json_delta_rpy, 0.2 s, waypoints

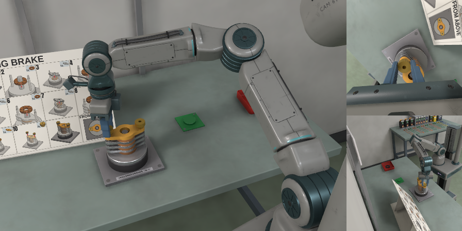R 548 274 992, 0 0 -100, 82 -57 0, 28. Camera -237 526 1657, 68 -40 -61, -52 -86 -1

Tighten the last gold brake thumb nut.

{"arm": {"position": {"x": -0.1, "y": 0.3, "z": -0.2}, "rotation": {"roll": 0.0, "pitch": 0.0, "yaw": -25.0}, "grip": 0.00}}
